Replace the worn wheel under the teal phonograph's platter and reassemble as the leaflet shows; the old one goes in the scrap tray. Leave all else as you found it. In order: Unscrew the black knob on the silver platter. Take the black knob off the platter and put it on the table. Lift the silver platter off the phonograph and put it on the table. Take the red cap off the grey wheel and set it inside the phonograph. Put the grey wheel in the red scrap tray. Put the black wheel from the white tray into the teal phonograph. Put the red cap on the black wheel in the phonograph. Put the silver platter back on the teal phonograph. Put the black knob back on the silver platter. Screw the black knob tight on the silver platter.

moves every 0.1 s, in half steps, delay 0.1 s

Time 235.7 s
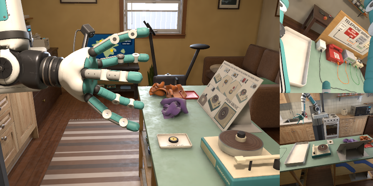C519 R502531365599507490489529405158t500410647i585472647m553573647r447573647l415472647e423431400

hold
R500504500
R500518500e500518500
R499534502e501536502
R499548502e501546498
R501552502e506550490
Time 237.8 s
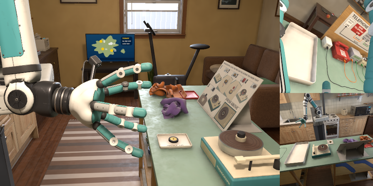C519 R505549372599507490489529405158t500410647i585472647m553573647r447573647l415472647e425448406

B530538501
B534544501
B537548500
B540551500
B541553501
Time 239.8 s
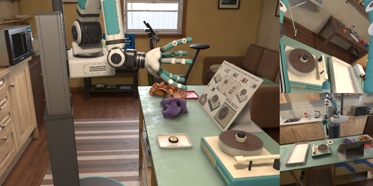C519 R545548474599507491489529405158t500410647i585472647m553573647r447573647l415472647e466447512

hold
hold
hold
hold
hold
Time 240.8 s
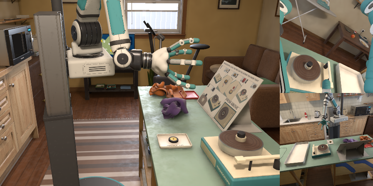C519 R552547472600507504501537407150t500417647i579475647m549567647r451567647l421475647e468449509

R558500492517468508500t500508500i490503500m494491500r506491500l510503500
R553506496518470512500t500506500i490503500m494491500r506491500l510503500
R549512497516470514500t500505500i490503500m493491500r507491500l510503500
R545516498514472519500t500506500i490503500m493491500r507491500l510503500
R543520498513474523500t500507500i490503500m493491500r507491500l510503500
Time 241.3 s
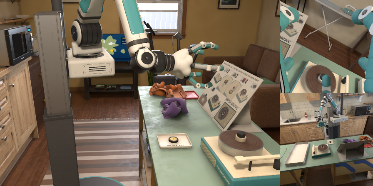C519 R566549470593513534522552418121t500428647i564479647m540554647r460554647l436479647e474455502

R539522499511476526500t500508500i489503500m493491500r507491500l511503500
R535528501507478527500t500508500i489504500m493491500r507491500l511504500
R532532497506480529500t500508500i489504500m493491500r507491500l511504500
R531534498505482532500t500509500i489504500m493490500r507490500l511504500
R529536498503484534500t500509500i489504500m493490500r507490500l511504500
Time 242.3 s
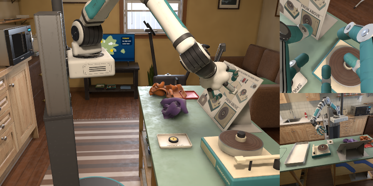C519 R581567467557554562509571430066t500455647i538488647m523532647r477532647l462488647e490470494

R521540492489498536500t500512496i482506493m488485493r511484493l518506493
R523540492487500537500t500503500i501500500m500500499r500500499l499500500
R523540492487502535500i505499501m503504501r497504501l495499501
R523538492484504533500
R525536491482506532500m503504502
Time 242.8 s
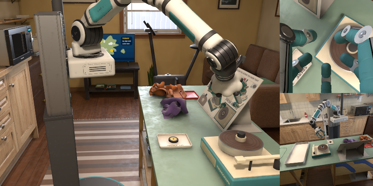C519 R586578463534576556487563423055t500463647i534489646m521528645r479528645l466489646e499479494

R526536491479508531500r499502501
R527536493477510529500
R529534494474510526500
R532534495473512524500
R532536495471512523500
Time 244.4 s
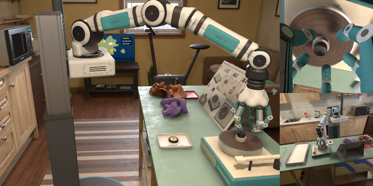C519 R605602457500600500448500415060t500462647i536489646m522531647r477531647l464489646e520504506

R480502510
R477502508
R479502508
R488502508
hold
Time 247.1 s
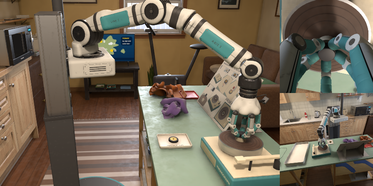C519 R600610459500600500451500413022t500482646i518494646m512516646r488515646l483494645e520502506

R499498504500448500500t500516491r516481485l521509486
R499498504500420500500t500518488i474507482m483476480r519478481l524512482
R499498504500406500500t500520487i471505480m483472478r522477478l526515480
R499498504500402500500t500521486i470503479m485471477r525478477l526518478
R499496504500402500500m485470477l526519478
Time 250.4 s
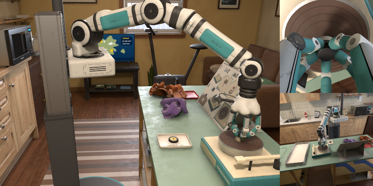C519 R600610459500600500600500510025t500480646i519494646m514516646r487517646l481493646e520502506

R501502504498586501500t500493500i507498500m503506500r497506500l494498500
R501502504500600500500t500492501m502505501l493498500
R499502504500602500500t500496501i504499501r498503501l496499501
R499502502500602500500t500499501
R499502504500602500500
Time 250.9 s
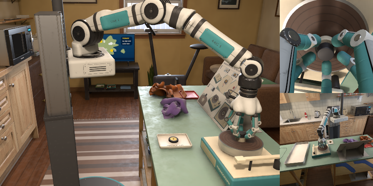C519 R600610459500600500580500439039t500472646i526492646m516521646r484522646l474492646e520501506

R501502504500602500500
R501502504500602500500
R499502502500602500500
R499502502498602501500
R499502504498602501500
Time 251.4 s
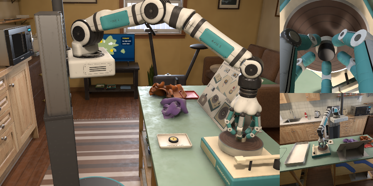C519 R600610459500600500496500400039t500473647i526492646m516522647r484523647l474492646e520501506

R501502504500602500500
R501502504500602500500
R499502504500602500500
R499502504500602500500
R501502504500602500500
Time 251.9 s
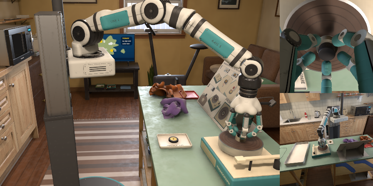C519 R600610459500600500416500445039t500473647i526492646m516522647r484523647l474492646e520501506

R501502504500602500500
R499502504500596500500
R499502502500560500500
R501502502498522501500
R501502504
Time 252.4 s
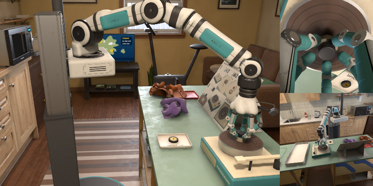C519 R600610459501600500403500525039t500473647i526492646m516522647r484523647l474492646e519501506

hold
hold
hold
R499502504500498500500t500503500i498500500m498497500r502497500l503501500
Rt500507500i495501500m496495500r504494500l506502500
R501502502501496502500t500508500i491502500m497496500r506492500l509503500
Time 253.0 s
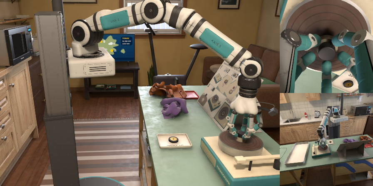C519 R600610459500600500403500526038t500473647i526492646m516522647r484522647l474492646e520501506

R501502502501494502500t500505500i491503501m497496500r503495500l505501500
R499502504500488500500t500505500i496501500m497496500r503495500l505501500
R499502504500476500500t500505498i495502497m496495497r504494496l506502497
R499504504500444500500t500514492i482506488m488484489r513483488l519506489
R499504504500414500500t500516490i479507486m487483487r514482486l520507487
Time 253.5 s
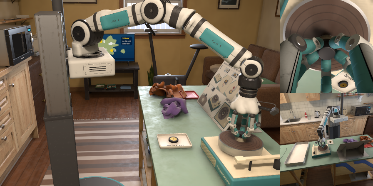C519 R600610459500600500401500515024t500480647i520493647m512517647r488516647l481494647e520502506

R499500504500398500500m488483488
R499498504500396500500t500517489i476508484m486480484r516480483l522508485
R501498504500396500500t500521486i471510479m483475479r519475478l527509480
R501498504500396500500t500522486i470510478m482475478r520475477l528509479
R501498504499394498500t500522486i469511477m481474477r520474476l529509478
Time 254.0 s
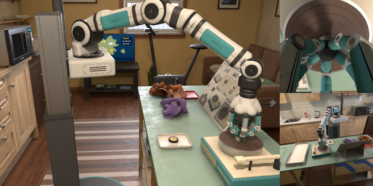C519 R600610459499600500426500432021t500482645i518494645m511515646r489514646l484495645e520502506

R501498504499394498500r521474476
R501498504500396500500
R501498504500396500500l529508478
R501498504500396500500
R501496504500396500500
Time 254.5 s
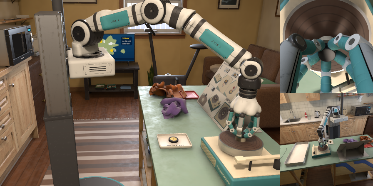C519 R600610459500600500516500401020t500483645i517494645m511515645r489514646l484495645e520501506

R502496506500396500500
R502498506500396500500
R502498506500396500500
R502496506500396500500
R502498506500394500500
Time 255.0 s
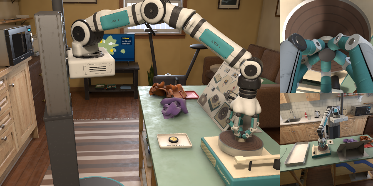C519 R600610458500600500590500457020t500483645i517494645m511515645r489514646l484495645e520501506

R502498506500394500500
R502496506500396500500
R502496506500396500500i471512477m483474477r522475476
R500496506500396500500
R500496508500396500500
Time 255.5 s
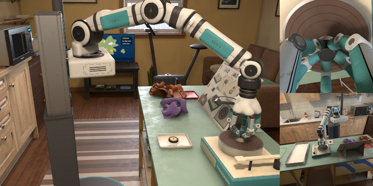C519 R600610458500600500586500551020t500482645i517493645m511515645r489514646l484495645e519501506

R500498508500396500500
R500498506500396500500
R500496506500396500500
R500496506498394501500
R500496506498394501500
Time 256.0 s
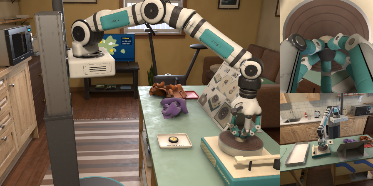C519 R600610458501600500506500600020t500482645i517493645m511515645r489514646l484495645e520501506

R500496506501396502500
R500496506501396502500
R498498507500422500500t500522485i470513476m482474477r522476476l529507478
R497498505500464500500
hold
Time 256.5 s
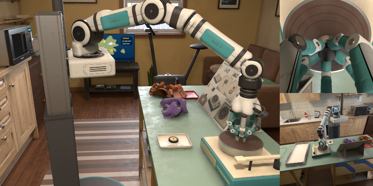C519 R600610459500600500425500566020t500482645i517493645m512515645r489514645l484495645e520501506

hold
R499496504500504500500t500516490i478510484m486481485r517482484l522505486
Rt500505498i493503497m496494497r505494497l507502497
R499498504500504500500t500499500i500500501m500501500r499500500l499500500
R499498504500506500500i500500499
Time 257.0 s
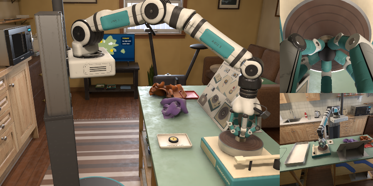C519 R600610459500600500423500563021t500482645i518493646m512515646r489515646l484495645e520501506

R499500504500514500500t500500499i500500499m500500499r499500499
R499500504500526500500t500500499m500500499r500500499l500500499
R499500504498556501500t500498499i502500499m501502499r498502499l498499499
R499500504499586502500t500494500i506500500m503505500r496506500l494497500
R499502504501600502500t500493500i507500500m503506500r495507500l492496500
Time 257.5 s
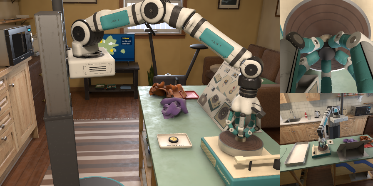C519 R600610459500600500440500580026t500479646i520491646m514517646r488516646l481495645e519501506

R499504502500602500500t500494501m502504501r497505501l494497501
R499504502500602500500t500498501i502500501l497499501
R501502504500604500500
R501502504500604500500
R501502504500602500500
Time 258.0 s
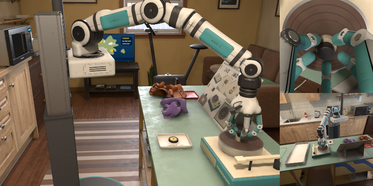C519 R600610459500600500530499595040t500472647i527491647m516522646r484523646l474491646e520501506

R499502504500602500500
R499502504501604502500
R499502504501604502500
R501502504498602501500
R501502504498602501500
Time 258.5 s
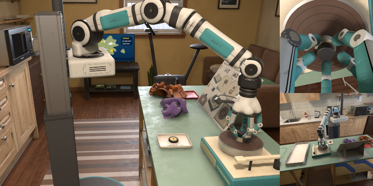C519 R600610459500600501596500529039t500472647i526491647m516522646r484523646l474491646e520501506

R501502504500602500500
R499502502500604500500
R499502502500604500500
R499502504500602500500
R501502504500602500500
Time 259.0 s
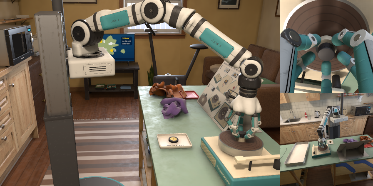C519 R600610459500600500579500438039t500472647i526491647m516522646r484523646l474491646e520501506

R501502504500602500500
R501502504500604500500
R499502504500604500500
R499502504500602500500
R499502502500602500500
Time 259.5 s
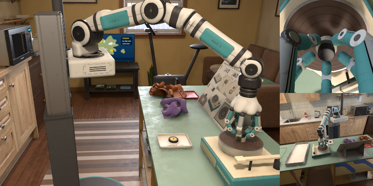C519 R600610459500600500494500400039t500472647i526491647m516522646r484523646l474491646e520501506

R501500502500602500500
R501500504500604500500
R499502504498604501500
R499502504499602502500
R501502504500602500500
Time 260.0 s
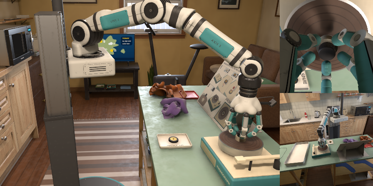C519 R600609459500600500415500448039t500472647i526491647m516522646r484523646l474491646e519501506

R501502504500602500500
R499502502500582500500
R499502502500550500500
R499502504500524500500
R501502504
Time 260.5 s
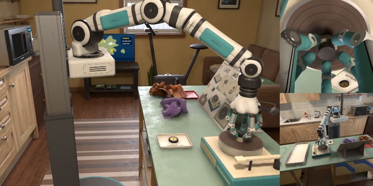C519 R600609459500600501403500523039t500472647i526491647m516522646r484523646l474491646e519501506

hold
hold
Rt500501500
Rt500504500i496501500m498497500r502498500l503501500
R499502504498498501500t500507500i493503500m496495500r504495500l506502500
R499502504498496501500t500505500i495502500m494492500r506492500l509503500
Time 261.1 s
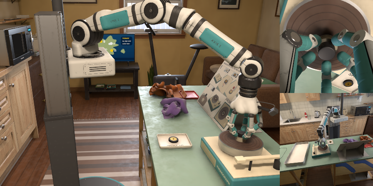C519 R600609459500600500403500526036t500475647i525492647m516521646r484522646l475492646e520501506

R501502504500494500500t500505500i495502500m497496500r502496500l504502500
R501502502500488500500t500505500i495502500m497496500r503496500l505502500
R501502502500476500500t500505498i493502497m496494497r503495497l506502497
R499502504500444500500t500512493i483505490m489484489r511486490l518506490
R499502504500414500500t500516489i477506484m486479484r514481485l523508484
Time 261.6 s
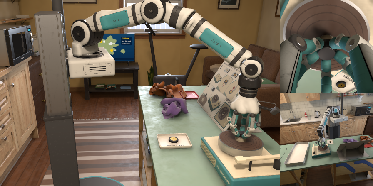C519 R600609459500600500401500510024t500480647i519494647m511516647r488516646l481494647e520501506

R501500504500400500500t500515491i479506486m487481486r513483487l522508486
R501498504500396500500t500517489i476507483m484479483r515480484l525509483
R499498504500394500500t500522485i469508477m480473476r519475477l531511476
R499498504500394500500t500523484i468509475m479472474r520473475l533511474
R501498504500396500500t500524484i467508474m479472473
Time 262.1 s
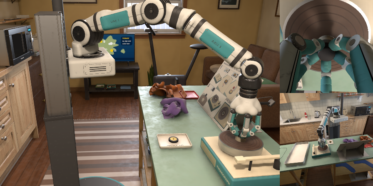C519 R600610459500600501434500425020t500482645i518496645m511515646r489514645l482495645e520502506

R501496504499396498500m479472473r521474475l533510474
R499496504499396498500
R499496504500396500500m480471473r522474474l534510473
R499496504500396500500
R499496504500396500500
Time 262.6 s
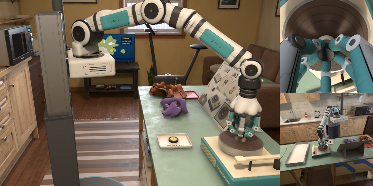C519 R600610458500600500525500403020t500482645i518496645m510515645r489514645l482495645e520501506

R499496504500394500500
R500496506500394500500
R500496506500396500500
R499496504500396500500i466506475r522474474
R499496504500396500500
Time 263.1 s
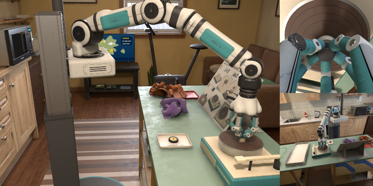C519 R600610459500600500594500466020t500482645i518496645m510515645r489514645l482495645e520501506

R499496504500396500500
R499496504500396500500
R499496504500396500500
R499496504500396500500
R499496504500396500500
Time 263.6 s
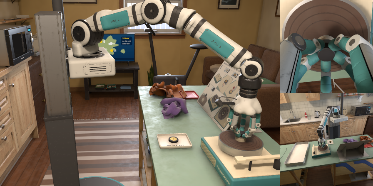C519 R600610459500600500581500559020t500482645i517495645m510514645r489514645l482495645e520501506

R499496504500394500500
R499496504500394500500
R499496504499396498500m479473474r523475475l534509473
R499496504499396498500
R499496504500396500500
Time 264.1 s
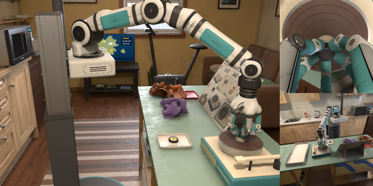C519 R600610459500600500496500600019t500482645i518495645m510514645r489514645l482495645e519501506

R499496504498396501500
R499496504500396500500
R499496504500422500500
R501496504500464500500
hold
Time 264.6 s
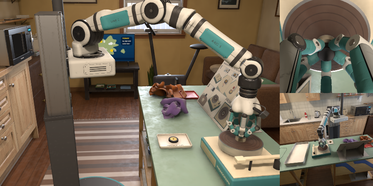C519 R600610459500600500423500564019t500482645i518495645m511514645r490514645l483495645e519501506

Ri466506475l534508474
Rt500523485i468507476m479474476r521476476l533507475
Rt500512493i483503490m489486490r511487490l517504490
R499496504500502500500t500499500i499500500m499500500r500499500l500501500
R499496504500504500500i501500500m500501500r500501500l500501500
R501498504500504500500l500501500
R501500504500508500500t500500499i500500499m500500499r500500499l500500499
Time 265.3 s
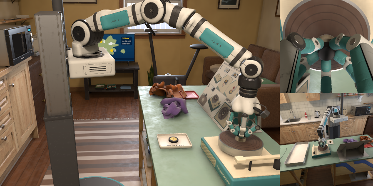C519 R600609459500600500423500564024t500479646i520494646m512516646r488515646l481494646e519501506

R499502504498518501500t500499499i500500499m500500499r500500499l499500499
R499502504498544501500t500495499i504498499m502504499r497504499l495498499
R499502504500576500500t500493500i506498500m503506499r495506500l493497500
R499502502500598500500t500494501i506497500m504506500l494497501
R499502502501604502500t500497501i503498501m502503501
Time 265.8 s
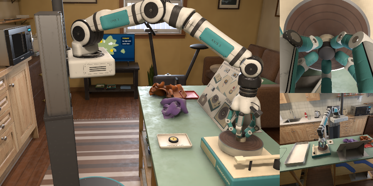C519 R600609459501600500449500586032t500475645i523493646m514519645r486519645l477493645e519501506

R499502504501604502500r499501501
R499504504500604500500
R499504504500604500500
R501502504500604500500
R501502504500604500500
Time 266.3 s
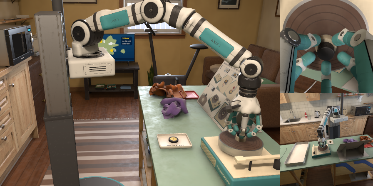C519 R600609459500600500543500590040t500472646i527491646m516522646r483522646l474491646e519501506

R501502504500604500500
R499502502501606502500
R499502502501606502500
R501502504498604501500
R501502504498604501500
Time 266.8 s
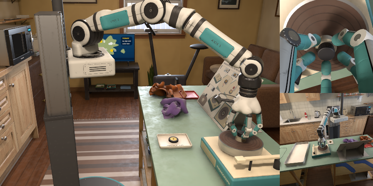C519 R600609459500600500599500515039t500472646i526491646m516522646r483522646l474491646e519501506

R499502504500604500500
R499502504500604500500
R501502504500604500500
R501502504500604500500
R499502502500604500500
